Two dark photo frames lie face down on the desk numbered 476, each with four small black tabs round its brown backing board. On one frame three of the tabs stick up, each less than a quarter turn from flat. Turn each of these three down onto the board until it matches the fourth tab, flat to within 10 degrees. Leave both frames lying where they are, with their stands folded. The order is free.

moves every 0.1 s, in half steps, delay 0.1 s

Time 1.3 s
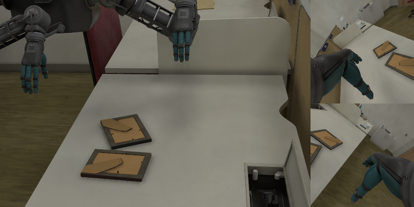C527 R396662609500600500487500401096t515488623i521606624m504606625r487607622e313644635 L516637603500600500514500599096t515512623i521394624m504394625r487393622e524650691

hold
B500504500
B500515500
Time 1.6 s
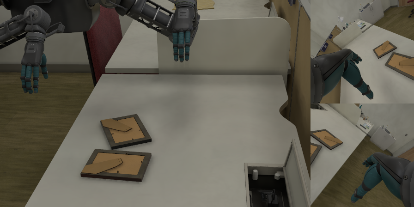C527 R396661609500600500487500401096t515488623i521606624m504606625r487607622e313644635 L516637603500600500514500599096t515512623i521394624m504394625r487393622e524650691

B500530500
B500544500
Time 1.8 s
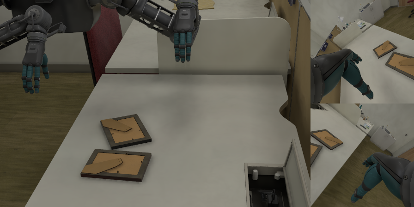C527 R398662608500600500486500401096t515488623i521606624m504606625r487607622e315644635 L518637602500600500514500599096t515512623i521394624m504394625r487393622e526650691

B500555500
B500562500
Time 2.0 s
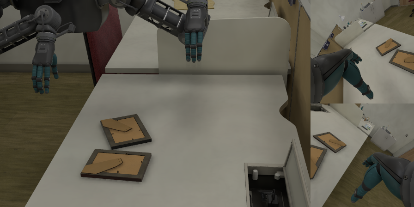C527 R409662607500600500487500401096t515488623i521606624m504606625r487607622e323644634 L529637601500600500514500599096t515512623i521394624m504394625r487393622e534650690

B500564500
B500562500
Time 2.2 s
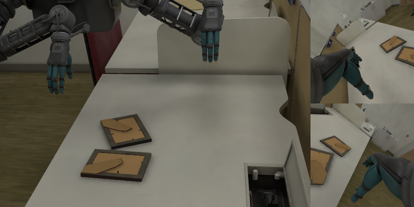C527 R418662606500600500487500401096t515488623i521606624m504606625r487607622e336644632 L538637600500600500514500599096t515512623i521394624m504394625r487393622e546650688

B500555500
B500545500
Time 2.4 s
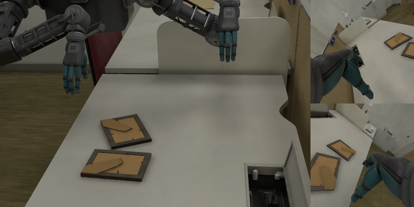C527 R435661603500600500487500401096t515488623i521606624m504606625r487607622e348644630 L555637598500600500514500599096t515512623i521394624m504394625r487393622e559650686

B500531500
B500516500
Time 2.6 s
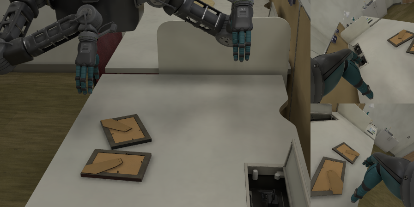C527 R444661602500600500487500401096t515488623i521606624m504606625r487607622e358644629 L564636596500600500514500599096t515512623i521394624m504394625r487393622e569650685

hold
hold
